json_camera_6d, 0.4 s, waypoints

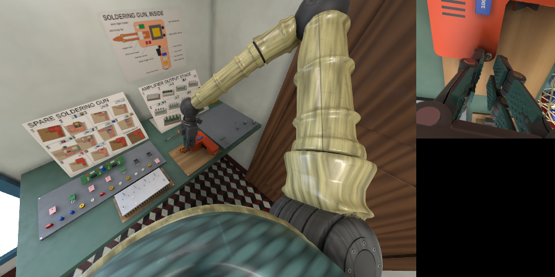R -105 33 766, -11 73 67, 53 62 -58, 16. Base. Head -27 47. Camera 1455, 0 -68 -73
{"arm": {"position": [-0.105, 0.033, 0.766], "rotation": [0.843, -0.292, 0.452, 0.527, 0.616, -0.585], "gripper": 0.016}, "base": [0.000, 0.000, 0.000], "head": [-0.463, 0.819]}

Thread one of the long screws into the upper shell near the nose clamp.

{"arm": {"position": [-0.095, 0.039, 0.762], "rotation": [0.195, -0.609, 0.769, 0.981, 0.137, -0.140], "gripper": 0.016}, "base": [0.000, 0.000, 0.000], "head": [-0.460, 0.818]}
